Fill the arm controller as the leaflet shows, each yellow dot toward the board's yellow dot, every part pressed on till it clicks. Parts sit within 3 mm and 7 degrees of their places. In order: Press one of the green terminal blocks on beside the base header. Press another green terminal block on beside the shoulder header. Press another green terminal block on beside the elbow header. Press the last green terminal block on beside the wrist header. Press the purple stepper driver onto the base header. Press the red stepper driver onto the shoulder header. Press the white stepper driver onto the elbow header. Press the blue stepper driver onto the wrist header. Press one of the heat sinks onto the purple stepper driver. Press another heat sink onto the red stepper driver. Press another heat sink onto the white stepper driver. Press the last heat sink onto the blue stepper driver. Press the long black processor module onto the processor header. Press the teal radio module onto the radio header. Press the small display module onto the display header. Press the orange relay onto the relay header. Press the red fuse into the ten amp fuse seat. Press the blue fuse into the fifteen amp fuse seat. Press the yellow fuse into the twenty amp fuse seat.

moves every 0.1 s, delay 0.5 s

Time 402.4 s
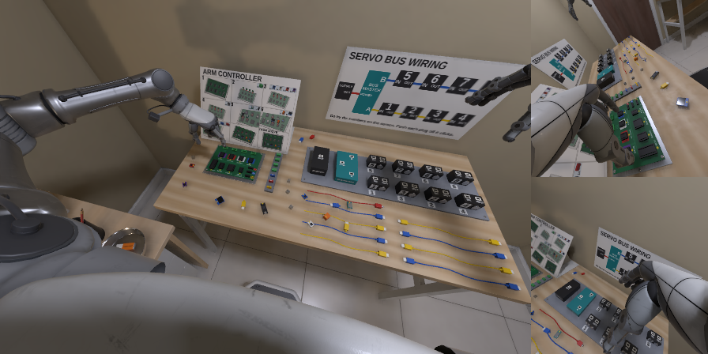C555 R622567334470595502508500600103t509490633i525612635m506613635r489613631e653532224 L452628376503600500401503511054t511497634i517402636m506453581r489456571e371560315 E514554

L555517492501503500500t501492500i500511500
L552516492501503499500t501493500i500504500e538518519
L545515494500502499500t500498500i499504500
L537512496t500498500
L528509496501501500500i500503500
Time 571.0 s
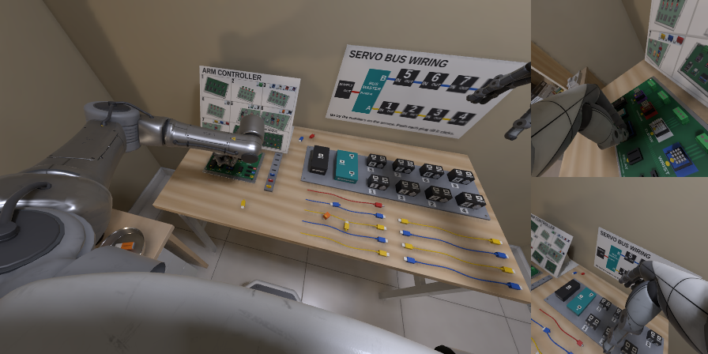C555 R621566334470595502508500600103t509490633i525612635m506613635r489613631e652532224 L463652373498600500598502480000t516462634i519448635m507453572r489455565e410577338 E514554

L539499475500526500500e521503506
L539501474500529499500e522504505
L537501475500530499500e520501505
L536501477500530499500e520499505
L535501478500530500500e520498505
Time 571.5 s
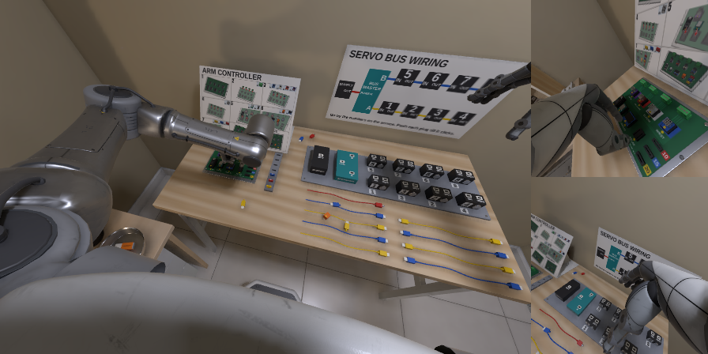C555 R621565334470595502508500600103t509490633i525612635m506613635r489613631e652532224 L474644366498600501591502459016t515472634i516427635m507453580r489456571e413570342 E514554

L535501479500531499500e519498504
L534501479500531499500e517496504
L534500479500531499500e517494504
L534500478500531499500e518495503
L533499479500531499500e515494503
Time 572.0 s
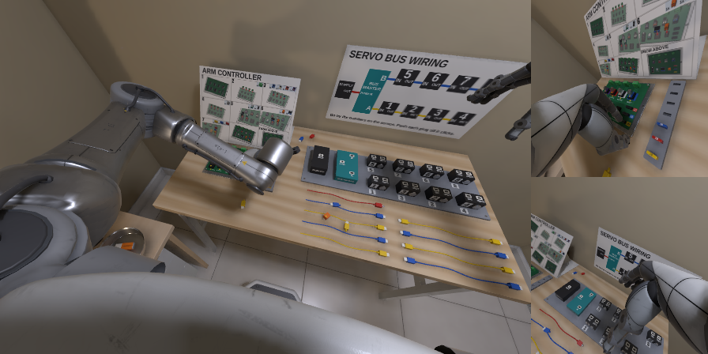C555 R621565334470595502508500600103t509490633i525612635m506613635r489613631e652532224 L494645354499600502559502419016t515472634i516427635m507453580r489456571e424571345 E514554

L533499479500530499500e511501501
L534499479500530499500e511501501
L536499478500531499500e514496502
L538499478500531499500e520493502
L540499477500530499500e522493502
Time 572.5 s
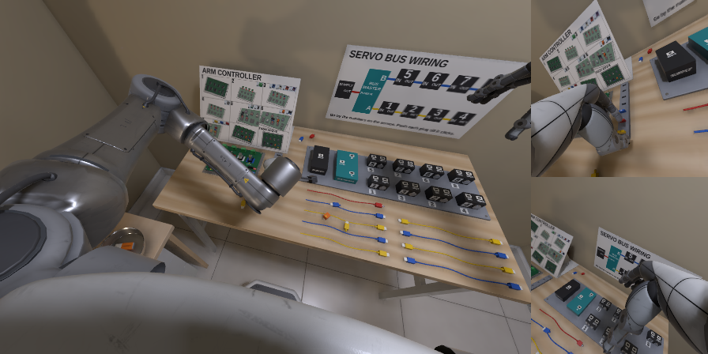C555 R621565334470595502508500600103t509490633i525612635m506613635r489613631e652532224 L512645343499600503508503400016t515472634i516427635m507453580r489456571e434568347 E514554

L540500477500528499500e524494501
L538500478500525499500e525494500
L535499479499521499500e524496499
L531499481499516499500e524498498
L524499485499510498500e519499498
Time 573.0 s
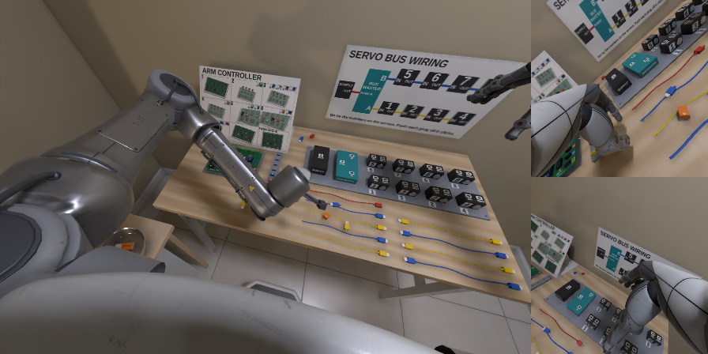C555 R621565334470595502508500600103t509490633i525612635m506613635r489613631e652532224 L531645332500600503455503411016t515472634i516427635m507453580r489456571e443567348 E514554

L517500489500506499500
L509499494500503499500
hold
hold
hold
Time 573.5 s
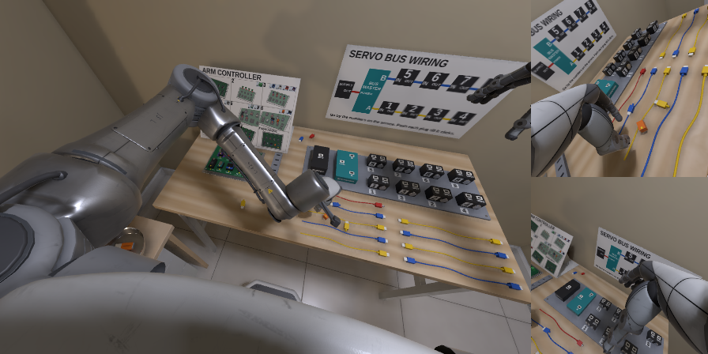C555 R621565334470595502508500600103t509490633i525612635m506613635r489613631e652532224 L549645321501600503425503434016t515472634i516427635m507453580r489456571e456564347 E514554

hold
hold
hold
L500507497
L501515496
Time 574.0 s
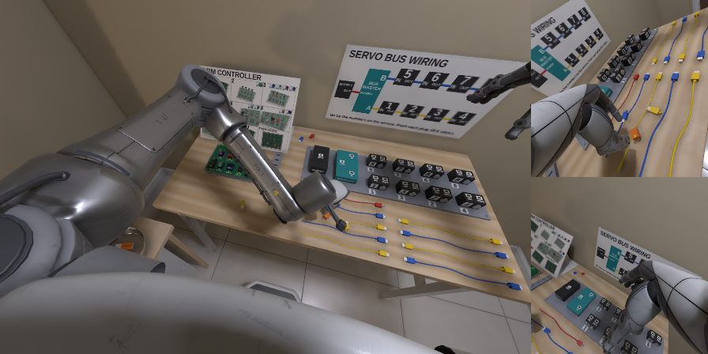C555 R621565334470595502508500600103t509490633i525612635m506613635r489613631e652532224 L552645319502600503423504437016t515472634i516427635m507453580r489456571e461564347 E514554

L501521495
L501522497
L500519497e503514496
L499514499t500499500i500501500
L498508499t501496500i500504500
L498504499
Li500504500
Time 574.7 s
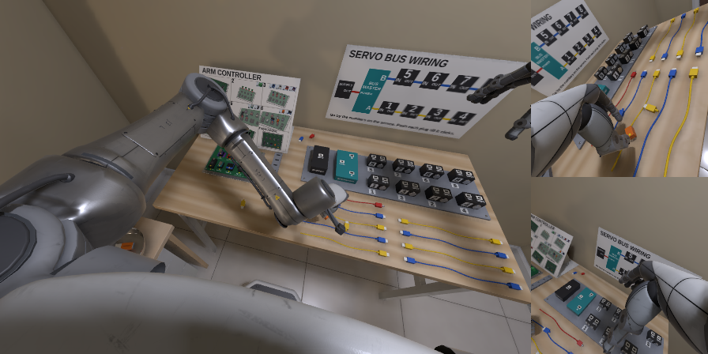C555 R621565334470595502508500600103t509490633i525612635m506613635r489613631e652532224 L553651318502600502423503437016t515472634i516427635m507453580r489456571e461569346 E514554

Lt500497500i500504500
Li500504500
Lt500497500i500504500
Lt500501500i500501500
Lt500493498i501508497m500500499r500500499
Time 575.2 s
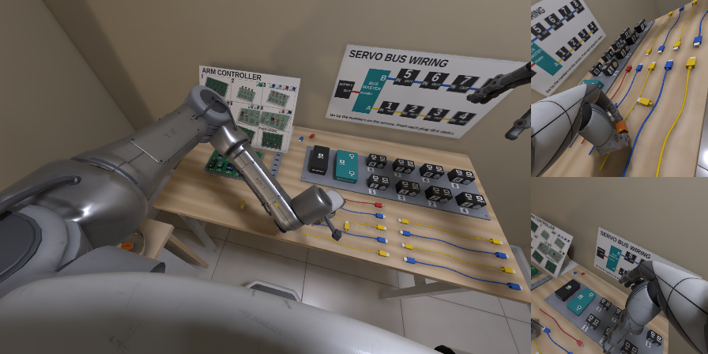C555 R621565334470595502508500600103t509490633i525612635m506613635r489613631e652532224 L553658317502600502423503437012t515469634i517429635m507453580r489456571e462574344 E514554

Lt501485496i502515495m500500497r500500497
Lt502479493i503519493m500500496
L499497499t502480493r500500497
L499489499t502480493i504519493m500500497r500500497
L498480500t501480494i503519493m500500497r500500497
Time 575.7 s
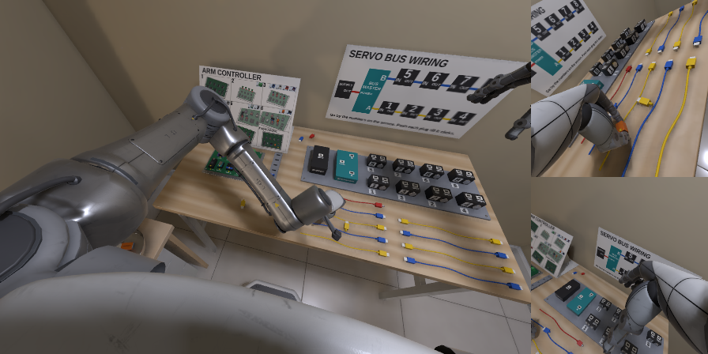C555 R621565334470595502508500600103t509490633i525612635m506613635r489613631e652532224 L553658317503600502423504437008t516468634i517433636m507453580r489456571e462574344 E514554

L491471503500498500500t502481494m500500497r500499497e494476507
L483468508500496500500t501480494m500500497r500499497
L470474518500493500500t502480493m500500497r500499497
L459485526500492501500t502480493m500500497r500499497e460483507
L451494531500490501500t502481493m500500497e454488504
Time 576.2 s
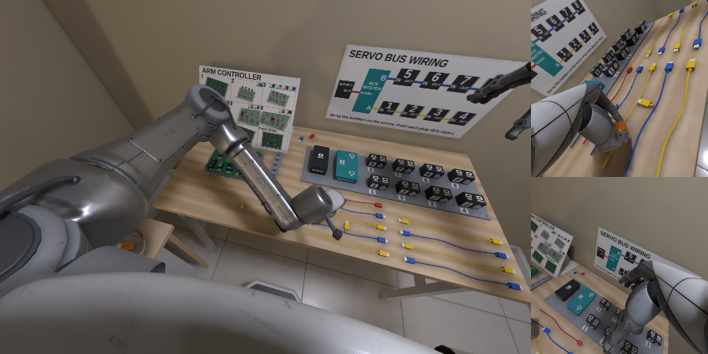C555 R621565334470595502508500600103t509490633i525612635m506613635r489613631e652532224 L553655317503600502423504437005t516465633i518435635m507453575r489456566e462573344 E514554

L450498532500489500500t502481493m500499498r500499498e452490501
L450500531500487500500t502481493m500499498r500499499e452494498
L452500530500487501500t501481494e455494496
L452500529500487501500t501481494e456493494
L451500530500487500500t501481494e457490492
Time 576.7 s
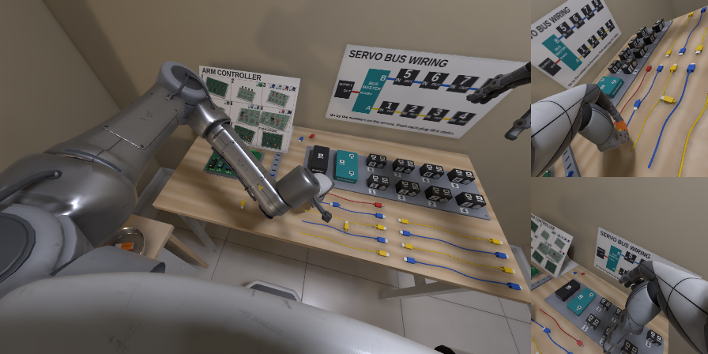C555 R621565334470595502508500600103t509490633i525612635m506613635r489613631e652532224 L540643326502600503429504429005t516465634i517435635m507453570r489454561e450563348 E514554

L451500530500486500500t501480493
L452500531500486501500t501480493
L452500532500487501500t501480493e462491487
L451499532501488500500t501480493e464487486
L451500530501489500500t501480493
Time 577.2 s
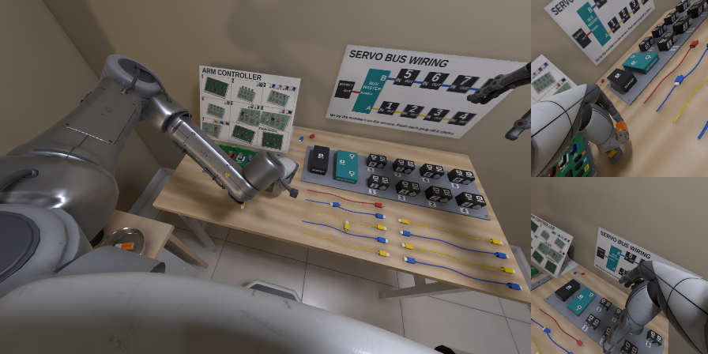C555 R621565334470595502508500600103t509490633i525612635m506613635r489613631e652532224 L516643342502600503447503415006t516465634i517435635m507452568r489453560e426559347 E514554

L452500529501490501500t501480493
L458504525500492501500t501480493
L466507520500494500500t501480493e483497490
L479512512500496500500t501480493
L490514505t501480493
